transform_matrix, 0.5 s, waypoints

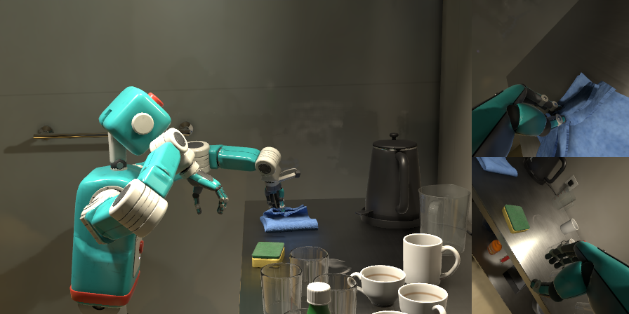R 269 -120 170, -1 0 -100, 98 18 -1, 31, tips 10 10 82, 13 51 83, 3 51 83, -8 52 80, -18 53 72. L 438 316 37, 21 -20 -96, 3 -98 21, 1, tips 10 -21 83, 15 -31 82, 3 -32 82, -8 -28 81, -18 -30 72. Camera 377 -1461 564, -4 98 -21, 100 3 -3
right matrix: -0.179 0.984 -0.006 0.269 0.984 0.179 0.000 -0.120 0.001 -0.005 -1.000 0.170; gripper: 0.031; thumb: 0.010 0.010 0.082; index: 0.013 0.051 0.083; middle: 0.003 0.051 0.083; ring: -0.008 0.052 0.080; little: -0.018 0.053 0.072
left matrix: 0.977 0.029 0.211 0.438 0.071 -0.978 -0.196 0.316 0.201 0.207 -0.957 0.037; gripper: 0.001; thumb: 0.010 -0.021 0.083; index: 0.015 -0.031 0.082; middle: 0.003 -0.032 0.082; ring: -0.008 -0.028 0.081; little: -0.018 -0.030 0.072

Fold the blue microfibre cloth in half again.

right matrix: -0.179 0.984 -0.005 0.269 0.984 0.179 0.000 -0.120 0.001 -0.005 -1.000 0.170; index: 0.014 0.052 0.083; middle: 0.003 0.052 0.082; little: -0.019 0.052 0.073
left matrix: 0.977 0.029 0.211 0.438 0.071 -0.978 -0.196 0.318 0.201 0.206 -0.958 0.032; gripper: 0.000; thumb: 0.011 -0.029 0.080; index: 0.014 -0.031 0.081; middle: 0.002 -0.037 0.082; ring: -0.010 -0.037 0.082; little: -0.021 -0.037 0.074
